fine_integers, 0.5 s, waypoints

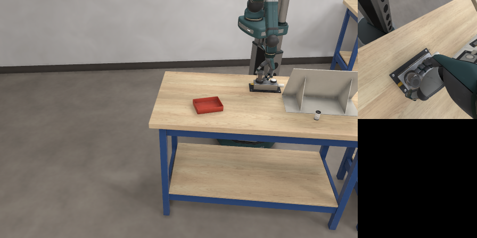R 267 479 959, 59 -15 -80, -77 22 -60, 59, tips 15 11 124, 22 83 125, 4 86 125. Base. Camera 1419 2080 1960, -28 -77 -58, -94 35 -1
26659,47931,95856,-16050,21104,-6935,5868,1525,1080,12411,2196,8344,12535,398,8553,12481,0,0,0

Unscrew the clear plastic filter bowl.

26692,47649,95636,-21922,13080,-4403,4368,1641,4565,11623,2077,6208,12221,471,7070,12228,21,0,0
